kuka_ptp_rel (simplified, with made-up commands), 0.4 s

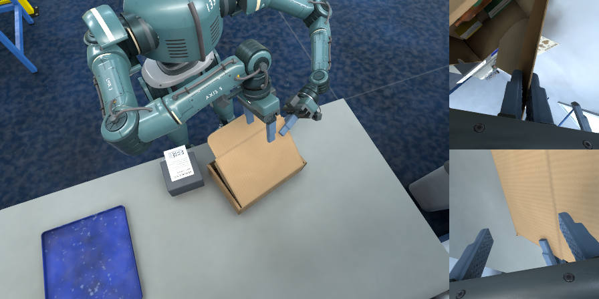R joints 97 15 -78 101 81 -101 -7, 449 0 275, 31 -1 -95, -95 -1 -31, 80. L joints 36 58 -52 109 130 -32 -127, 454 97 163, 28 -93 -22, 60 -1 80, 7. Torso joints 390. Base. Camera 679 -264 876, -35 23 -91, 56 83 -1

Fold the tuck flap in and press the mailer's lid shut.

R: PTP_REL {A1 0.69, A2 -1.77, A3 -0.97, A4 -1.50, A5 0.26, A6 0.74, A7 0.49}
L: PTP_REL {A1 0.08, A2 0.15, A3 0.08, A4 0.13, A5 0.09, A6 -0.04, A7 0.12}
L: GRIP(0.3)
SET_torso({t1 -1.5})
